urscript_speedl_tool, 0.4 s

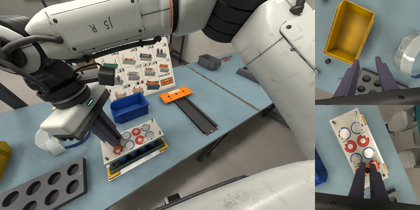R -127 297 150, 20 98 -2, -8 0 -100, 11. L -509 279 93, 0 100 0, 48 0 88, 38. Base. Camera 427, 0 71 70, 100 0 0

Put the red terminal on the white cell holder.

speedl(in_tool([-0.008, 0.009, 0.034, 0.00, 0.02, 0.00]), a=5) # right
rq_move(255) # right
speedl(in_tool([0.114, 0.002, 0.018, 0.00, 0.09, -0.02]), a=5) # left
rq_move(185) # left
set_base([0.000, 0.000, 0.000])
